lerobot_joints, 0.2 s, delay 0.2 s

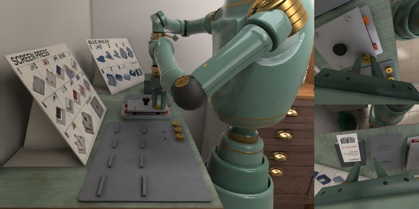R joints 75 72 -65 133 126 -119 92, 360 -299 162, 0 0 -100, -13 99 0, 40. L joints 56 15 -69 113 109 -142 -164, 365 26 53, 0 0 -100, -85 53 0, 25. Torso joints 302. Base. Camera 429 876 334, -6 -95 -31, -100 5 5
{"right_j1.pos": 74.5, "right_j2.pos": 72.0, "right_j3.pos": -65.5, "right_j4.pos": 133.2, "right_j5.pos": 125.9, "right_j6.pos": -118.5, "right_j7.pos": 91.8, "right_grip.pos": 36, "left_j1.pos": 55.7, "left_j2.pos": 15.2, "left_j3.pos": -68.7, "left_j4.pos": 112.5, "left_j5.pos": 108.6, "left_j6.pos": -142.2, "left_j7.pos": -164.1, "left_grip.pos": 23, "t1.pos": 302.2, "forward.pos": 0.0, "left.pos": 0.0, "turn_left.pos": 0.0}

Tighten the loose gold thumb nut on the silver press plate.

{"right_j1.pos": 74.5, "right_j2.pos": 71.9, "right_j3.pos": -65.5, "right_j4.pos": 133.1, "right_j5.pos": 125.9, "right_j6.pos": -118.6, "right_j7.pos": 91.7, "right_grip.pos": 36, "left_j1.pos": 55.4, "left_j2.pos": 15.1, "left_j3.pos": -68.4, "left_j4.pos": 112.4, "left_j5.pos": 108.6, "left_j6.pos": -142.8, "left_j7.pos": -167.2, "left_grip.pos": 16, "t1.pos": 302.1, "forward.pos": 0.1, "left.pos": 0.0, "turn_left.pos": 0.0}
